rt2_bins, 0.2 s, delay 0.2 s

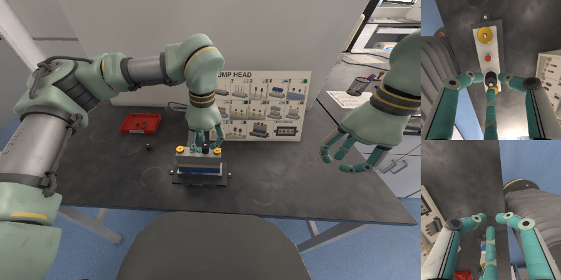R 346 -290 1039, 0 0 -100, -77 64 0, 21, tips 0 -18 147, 16 10 146, -16 9 147. L 427 38 989, 0 -1 -100, 92 38 0, 31, tips 0 23 147, 20 -12 146, -21 -12 147. Base. Head 3 45. Camera 107 3 1332, 70 4 -71, 5 -100 0

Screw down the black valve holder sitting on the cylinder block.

0 128 128 128 128 128 128 218 128 128 128 128 128 128 128 128 128 128 128 124 128 128 216 199 128 128 128 128 128 128 128 128 128 128 128 128 128 128
